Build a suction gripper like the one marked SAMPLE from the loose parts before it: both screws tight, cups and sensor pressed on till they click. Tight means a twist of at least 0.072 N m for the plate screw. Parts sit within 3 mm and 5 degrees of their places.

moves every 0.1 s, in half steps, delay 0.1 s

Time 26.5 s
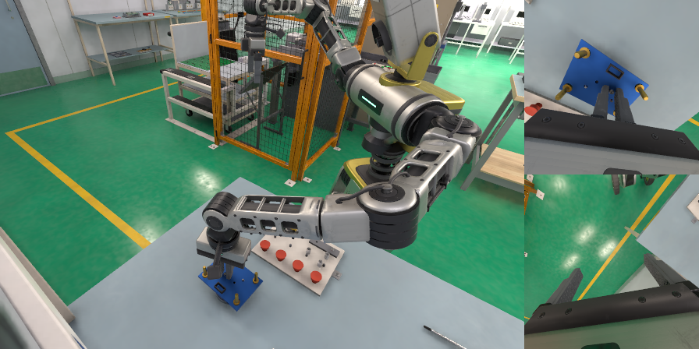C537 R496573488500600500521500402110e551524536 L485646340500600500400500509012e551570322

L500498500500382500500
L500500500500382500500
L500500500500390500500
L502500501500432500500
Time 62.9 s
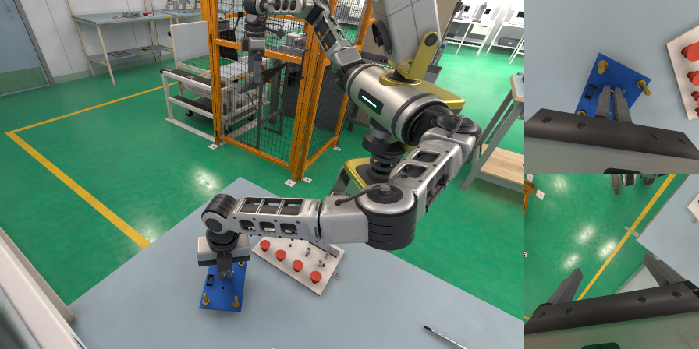C537 R496573488500600500521500402110e550523536 L485647340500600500599500515007e552571322

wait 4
L499502502
hold
hold
L499502502500500500514
L499502502500500500504
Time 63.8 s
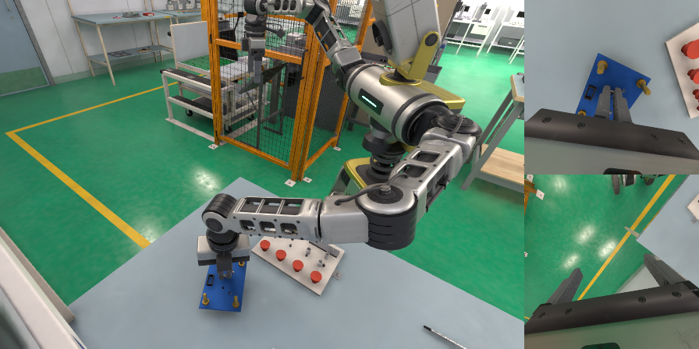C537 R496573488500600500521500402110e550523536 L485647340500600500599500515021e552571322

hold
hold
L499486497
L501464498
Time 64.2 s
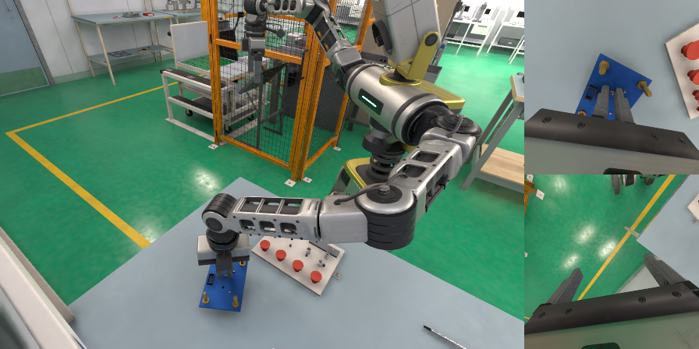C537 R496573488500600500521500402110e550523536 L485647340500600500599500515012e552571322

L515438506500482500505
L545416517500452500500
L576420526500430500507
L604448537501422498500
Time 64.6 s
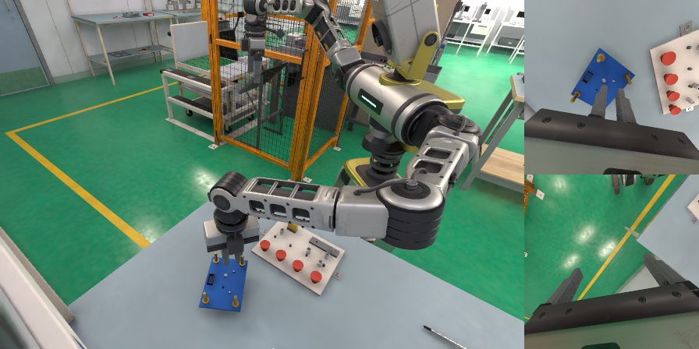C537 R496573489500600500521500402110e550523536 L494631343499600500590501544021e559562315

L619480543501420498503
L624500545501420498500
L624516545501422498500e559500469
L624528545501422498500e555506474
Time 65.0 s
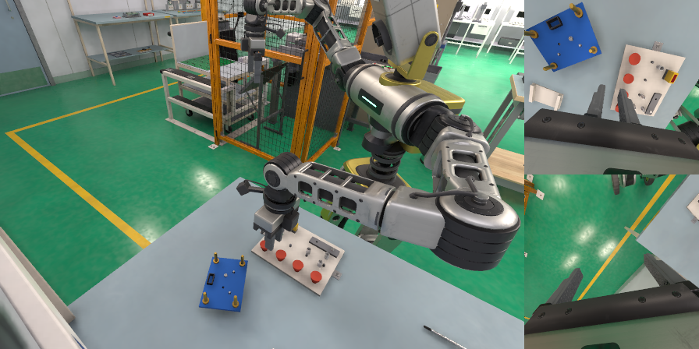C537 R496573488500600500521500402110e550523536 L520629353499600500549501587024e574561306

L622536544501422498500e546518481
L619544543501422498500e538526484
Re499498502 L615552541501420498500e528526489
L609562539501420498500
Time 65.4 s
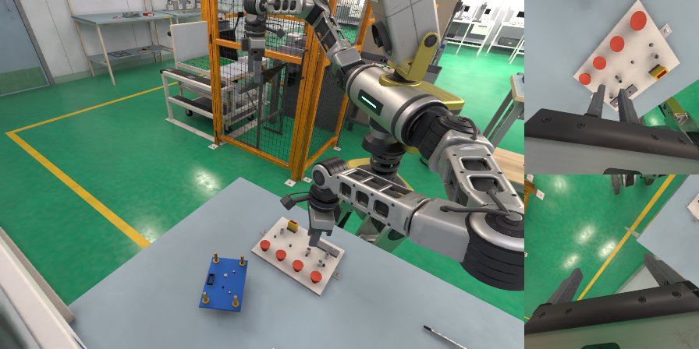C537 R496573488500600500521500402110e550523536 L546639362500600499492500600024e582566303

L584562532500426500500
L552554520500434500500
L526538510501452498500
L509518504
